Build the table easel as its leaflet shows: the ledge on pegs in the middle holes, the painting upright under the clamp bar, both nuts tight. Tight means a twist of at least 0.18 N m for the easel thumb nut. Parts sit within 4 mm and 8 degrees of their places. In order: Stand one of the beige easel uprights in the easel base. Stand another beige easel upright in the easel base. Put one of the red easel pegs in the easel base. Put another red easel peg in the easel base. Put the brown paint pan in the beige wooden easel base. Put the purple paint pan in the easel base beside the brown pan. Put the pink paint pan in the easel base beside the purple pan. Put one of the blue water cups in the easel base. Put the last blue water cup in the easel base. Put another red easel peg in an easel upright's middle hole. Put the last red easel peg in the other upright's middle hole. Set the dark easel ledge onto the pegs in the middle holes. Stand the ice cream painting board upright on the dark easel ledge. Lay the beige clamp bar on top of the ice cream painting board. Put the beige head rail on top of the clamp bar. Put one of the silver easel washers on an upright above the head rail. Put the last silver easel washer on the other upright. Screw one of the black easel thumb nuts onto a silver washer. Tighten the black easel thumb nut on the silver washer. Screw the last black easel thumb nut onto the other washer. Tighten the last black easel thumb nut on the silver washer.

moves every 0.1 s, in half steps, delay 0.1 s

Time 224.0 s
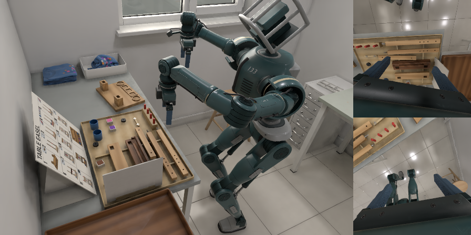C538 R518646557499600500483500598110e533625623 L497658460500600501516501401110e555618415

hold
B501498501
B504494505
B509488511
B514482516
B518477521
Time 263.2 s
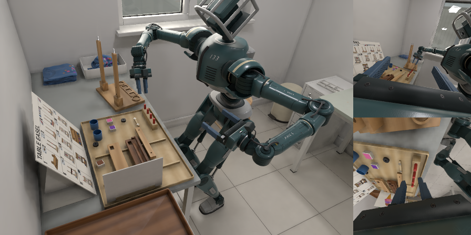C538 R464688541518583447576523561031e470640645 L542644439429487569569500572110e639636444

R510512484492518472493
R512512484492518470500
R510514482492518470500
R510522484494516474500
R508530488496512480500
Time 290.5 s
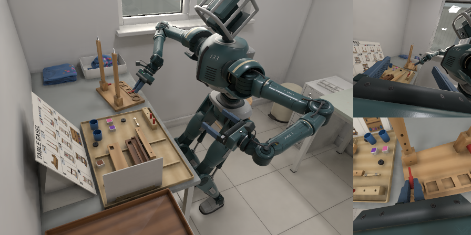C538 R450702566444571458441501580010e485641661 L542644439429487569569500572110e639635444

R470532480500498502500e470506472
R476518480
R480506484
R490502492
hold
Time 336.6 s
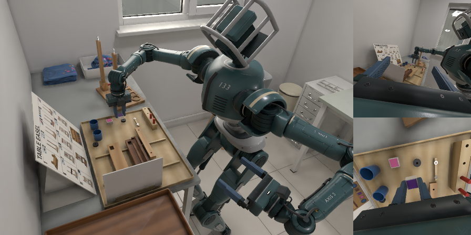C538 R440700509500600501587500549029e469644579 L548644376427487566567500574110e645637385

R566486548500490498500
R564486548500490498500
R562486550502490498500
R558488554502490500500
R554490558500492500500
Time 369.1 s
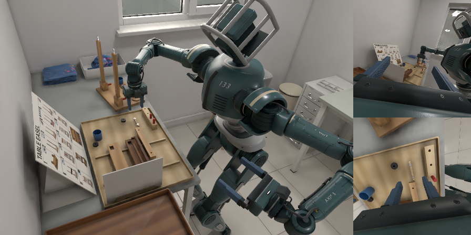C538 R454694513500600502590499544052e472642584 L548644376426487566567500574110e645636385

R428502446
R428502448
R430502446
R430504444
R428506446
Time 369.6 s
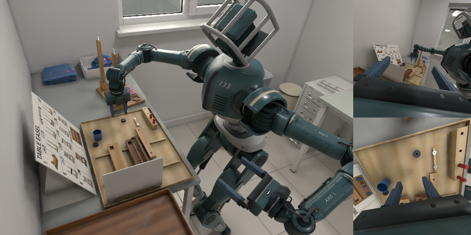C538 R437694500501600501590499544052e465644570 L548644376426487566567500574110e645636385

R428510446
R432516450
R442526458
R454534470
R468534482
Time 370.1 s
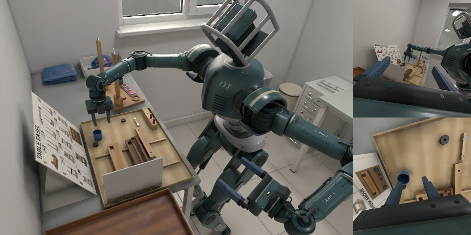C538 R419699485501600501590499544052e459646548 L548644376426487566567500574110e645636385

R478528492
R488516498
R496506500
hold
hold
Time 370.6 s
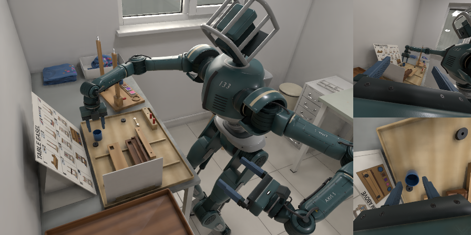C538 R415703483500600501590499544052e459647545 L548644376426487566567500574110e645636385

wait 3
R500508498
R500516496500502500500
R500526496
R500530496
R500528498
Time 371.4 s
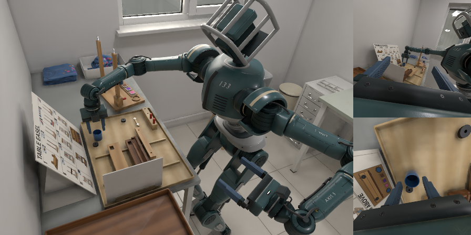C538 R415707483500600501590499544052e459649544 L548644376426487566567500574110e645636385

R500524500
R500520500
R500514500
R500506500
hold
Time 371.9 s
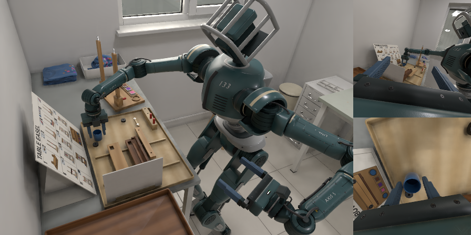C538 R415712483500600501590499544052e459651544 L548644376426487566567500574110e645636385

hold
R500500500500500500496
hold
R500500500500500500496
R500500500500500500496
R500500500500500500496
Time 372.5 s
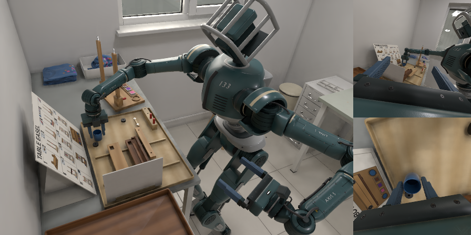C538 R415713483500600501590499544044e459651544 L548644376426487566567500574110e645636385

R500500500500500500496
R500500500500500500496
R500500500500500500496
hold
R500500500500500500496
hold
R500500500500500500505
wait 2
R500480500
R502460500
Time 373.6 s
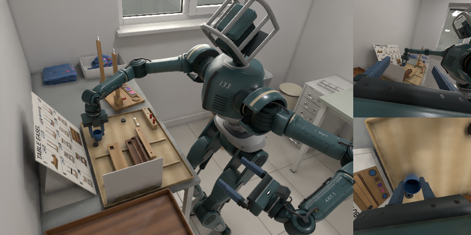C538 R415712483500600501590499544039e459651544 L548644376426487566567500574110e645636385

R510438506500498500500
R522434516
R540448532500496500500
R556472544500492500500
R566490552500492498500
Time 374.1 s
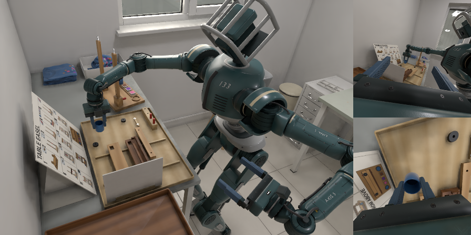C538 R419699486499600501589500545039e459646551 L548644376427487566567500574110e645636385

R568496552500492498500e520492576
R570498554500492498500
R570496554500492498500
R568496554500492498500
R566498554500492498500
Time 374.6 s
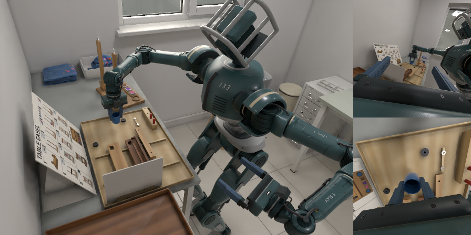C538 R437697500499600501586500552039e465644571 L548644376427487566567500574110e645637385

R564498554500492498500
R564496554500492498500
R564496554502492500500
R562498556502492500500
R556500562500494498500
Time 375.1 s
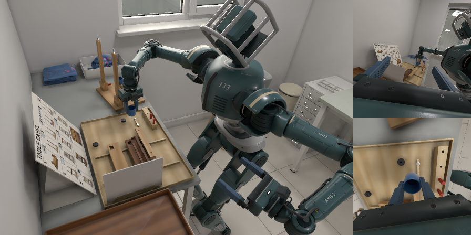C538 R455696515499600501581500559039e477642591 L548644376427487566567500574110e645637385

R546502568500496498500
R532502574
R522502580
R518502584
R518504584
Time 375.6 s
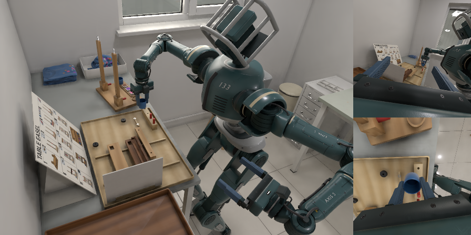C538 R465696535500600501580500561039e497637607 L548644376427487566567500574110e645637385

R508504584500498500500
R496504582
R474502574
R456502566
R442508562
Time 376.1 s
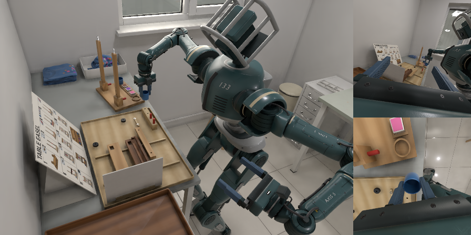C538 R463697555500600500579500561039e513632613 L548644376427487566567500574110e645637385

R442516558
R452526548
R466534536
R482534518
R494530506
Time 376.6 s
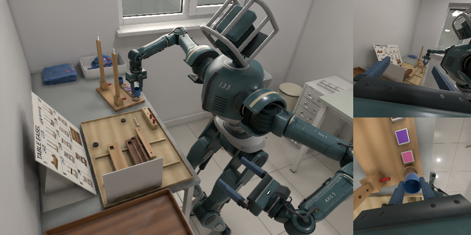C538 R451702567500600500579500561039e511632613 L548644376426487566567500574110e645637385

R500516500
R500506498
hold
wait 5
R500502498
R500504498
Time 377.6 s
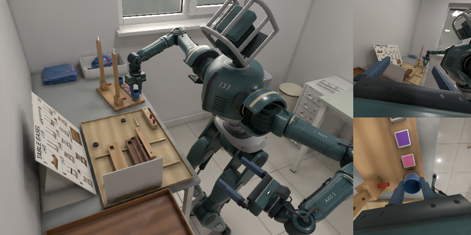C538 R451706568500600501579500561039e510632612 L548644376426487566567500574110e645637385

R500504498
R498504498
R500504500
R500506500
hold
